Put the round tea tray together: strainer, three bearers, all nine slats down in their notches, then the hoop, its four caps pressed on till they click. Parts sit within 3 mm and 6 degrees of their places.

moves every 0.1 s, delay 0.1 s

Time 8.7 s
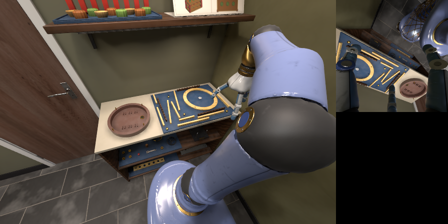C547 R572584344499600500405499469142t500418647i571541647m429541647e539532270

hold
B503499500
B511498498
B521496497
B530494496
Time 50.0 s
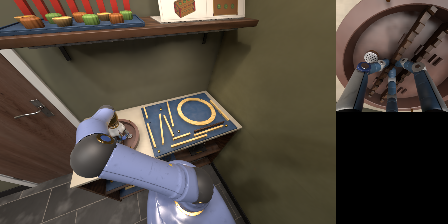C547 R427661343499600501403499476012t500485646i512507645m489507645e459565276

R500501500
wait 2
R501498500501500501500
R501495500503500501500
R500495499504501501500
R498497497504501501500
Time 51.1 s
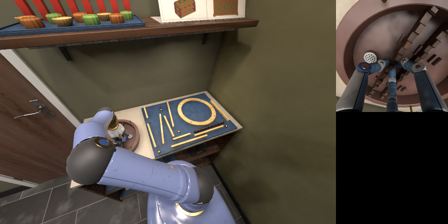C547 R427661343498600506403499477012t500485647i511508645m489508645e460564273

R500502500
hold
Ri499497500m501497500
hold
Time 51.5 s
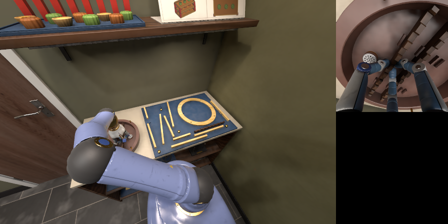C547 R427662343498600506403499477011t500485646i511508645m490508645e460565274

hold
hold
hold
Rt500501500i500499500m500499500
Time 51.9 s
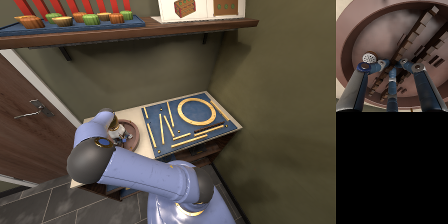C547 R427662343497600506403499477011t500485646i511507645m490507645e460565274

Rt500499500i501500500m499500500
Rt500499500i501501500m499501500
Rt500498500i502501500m498501500
Rt500498500i503502500m497502500
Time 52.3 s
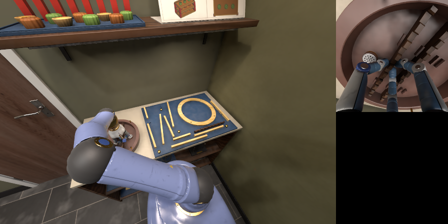C547 R427662343497600506403499477014t500483647i512508645m489508645e460565274

Rt500497500i504502500m496502500
hold
Rt500498500i503501501m497501501
Ri503500501m497501501
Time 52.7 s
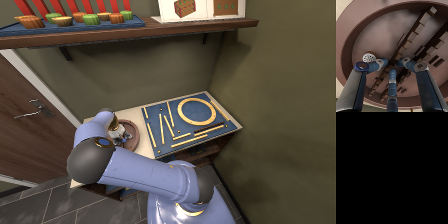C547 R427662343497600506403499477023t500479647i516510646m484510646e460565274

Rm497500501
R500496500
R500492500
R500492500i501501500
hold
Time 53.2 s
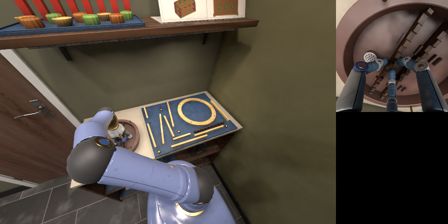C547 R426660343497600506403499477025t500479647i518510646m482510646e461564273

hold
hold
hold
R501489500
R505478501500501500500e506492496
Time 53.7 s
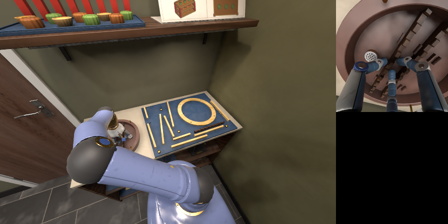C547 R427658343498600506403499477025t500479647i518511646m482510646e461563273

R521476504499506500500e511487496
R538481506498512500500e515483499
R550486509498515500500e517482503
R554491509497516499500e516484505
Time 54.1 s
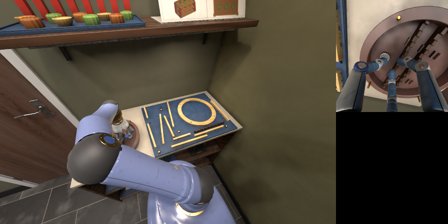C547 R440650345497600505400498491025t500479647i518511646m482510647e467556272

R555496510497516499500e514487508
R555498510498516499500e512490509
R555499510498515499500e510492511
R556500511498516498500e509494514
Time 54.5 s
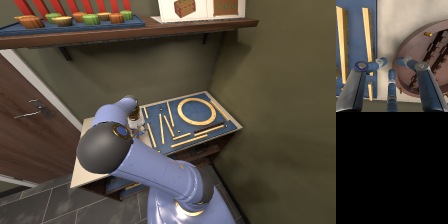C547 R463648349498600502401498513025t500479647i518511646m482510647e473551276

R555500511498516498500e508495516
R555500511498516498500e507497517
R556500510498515498500e507498519
R556500510498515498500e507500522
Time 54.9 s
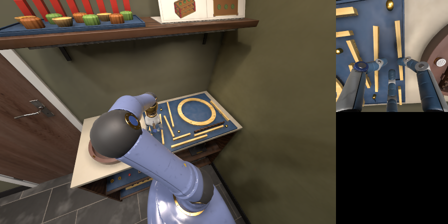C547 R486649354500600499406501535025t500479647i518511646m482510647e477549283

R555500510498516498500e507501524
R554500510498516498500e506503526
R555500511498516498500e507505529
R555500511498515498500e508506531
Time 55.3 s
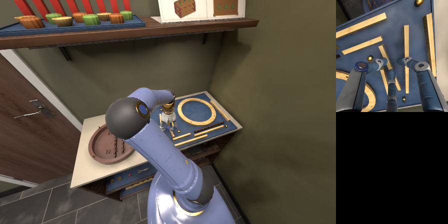C547 R509649358501600495417503555025t500479647i518511646m482510647e480550294

R555500511498515498500e509507532
R554499510499516498500e511508533
R554499510499516497500e513509533
R555499509499515497500e516511534
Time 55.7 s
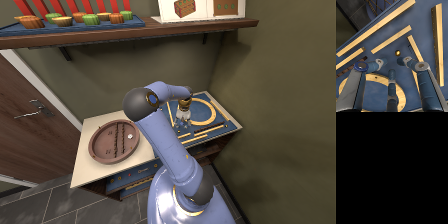C547 R532649362502600493431507572025t500479647i518511646m482510647e485553308

R556499510498515497500e519513535
R556500510499516497500e522515536
R556501510499516497500e524516536
R556502510499515497500e527517535
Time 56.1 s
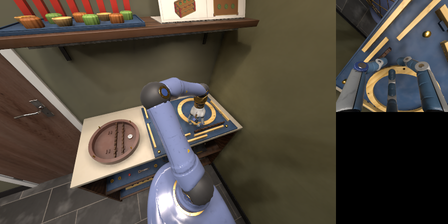C547 R555649366503599489450511586025t500479647i518511646m482510647e495559323

R555504510499515497500e530519533
R549507509499514497500e529520529
R535512506500510497500
R519516503500505498500
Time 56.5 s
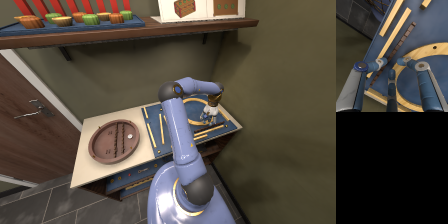C547 R575652369504599486467514593025t500479647i518511646m482510647e506567335

R506512501
R501506501
hold
hold
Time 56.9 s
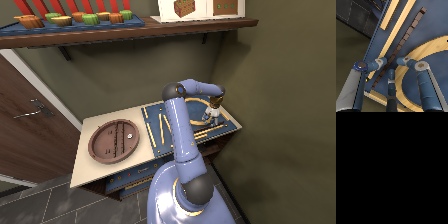C547 R576655369505599486469514594025t500479647i518511646m482510647e508569337

hold
R501505499501500500500t500501499i499499500
R501510499
R501511499
R500509500
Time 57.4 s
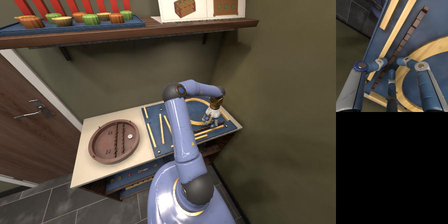C547 R577658369505599487469514594024t500480646i518510646m482510647e508569338

R500509500
R499508500500499500500
R500505500
R500502500
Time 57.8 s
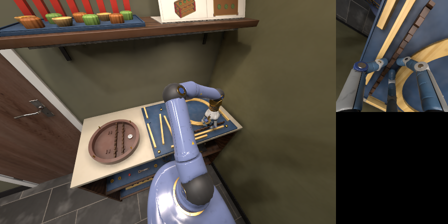C547 R576661369505599487468514594024t500480646i517510646m482510647e508570339

hold
hold
Rm501500500
Rt500500501i500501501
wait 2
Rt500503500i497500500m502499500
Rt500502499i497499499m502499499
Rt500505498i494497497m506497498
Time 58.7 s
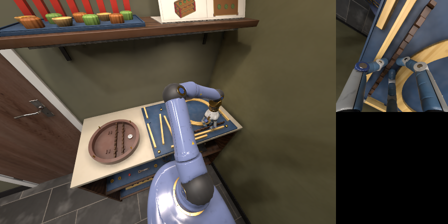C547 R576661369505599487468514594020t500482647i516509647m484509646e508570339

Rt500505498i494497497m505497498
hold
R500500500
Ri499498500m502498499
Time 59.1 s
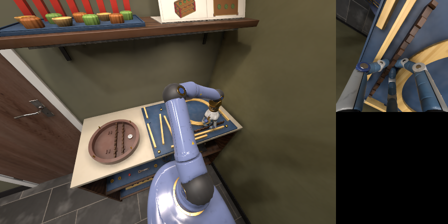C547 R577661369505599487468514594013t500484646i511508644m488508645e508570339

hold
hold
R500492500i499497499e498499499
R499483500e497495496
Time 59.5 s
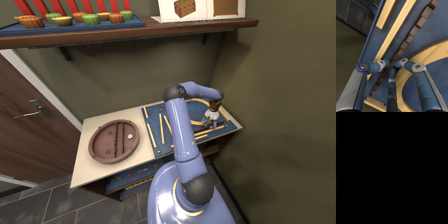C547 R577661369505599487468514594012t500484646i511507645m489508645e508570338

R495471499501498501500e495487489
R489463498500495501500
R476463496500492502500
R462469494500489502500
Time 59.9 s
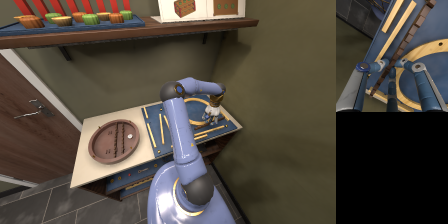C547 R571647368504599488462512591012t500484646i511507645m489508645e504563332

R452479490500487502500e471478466
R446487489500487502500t500504499m500497500e469482464
R445493489500487502500e472485464
R445497489500487502500e475487464
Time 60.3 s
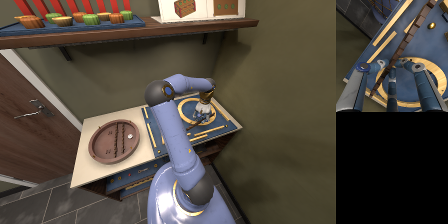C547 R551641365504599491445510583012t500484646i511507645m488507645e492554317

R445499490500487502500e478489466
R444500491500487503500i498498499m502498498e481491466
R444500491500487503500e484493467
R446500491500487502500e486495468
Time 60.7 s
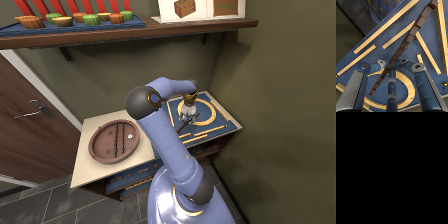C547 R527640361503600492430508571012t500484646i511507645m489507645e484551302

R446500491500487502500e487496470
R445500490500487502500e489497471
R445500490501487502500e490497472
R444500490501486502500e491499474
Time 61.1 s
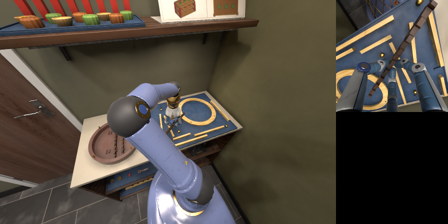C547 R505640357503600494418506557011t500484646i510507645m489507644e478549289

R444500490500487503500e492500477
R445500490500487502500e493502480
R446500490501487502500e492503482
R446499490501487502500e492504484
